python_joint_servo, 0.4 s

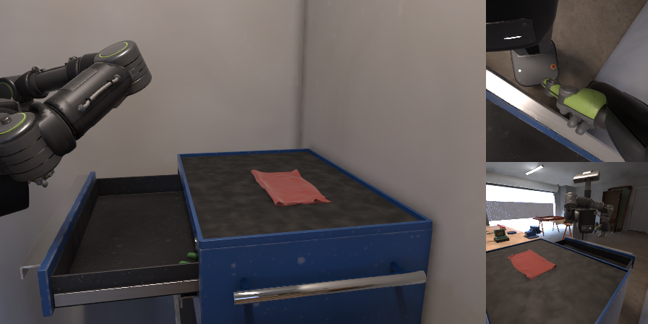R joints 120 7 88 119 -66 -85 -19, 243 81 146, 44 -56 -70, -42 56 -71, 0, tips 79 59 84, 25 65 113, 5 50 103, -12 48 101, -30 70 99. Torso joints 762. Camera -303 -831 428, 81 53 -25, 54 -84 0
arm.servo_j([2.093, 0.130, 1.530, 2.073, -1.159, -1.489, -0.334])
arm.gripper.move(0.000)
arm.move_thumb(0.079, 0.059, 0.084)
arm.move_index(0.025, 0.065, 0.113)
arm.move_middle(0.005, 0.050, 0.103)
arm.move_ring(-0.012, 0.048, 0.101)
arm.move_little(-0.030, 0.070, 0.099)
torso.move(0.762)

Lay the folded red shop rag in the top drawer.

arm.servo_j([2.118, 0.489, 1.533, 2.147, -1.170, -1.490, -0.313])
arm.gripper.move(0.040)
arm.move_thumb(0.019, 0.022, 0.114)
arm.move_index(0.024, 0.078, 0.114)
arm.move_middle(0.007, 0.078, 0.114)
arm.move_ring(-0.012, 0.078, 0.112)
arm.move_little(-0.028, 0.079, 0.098)
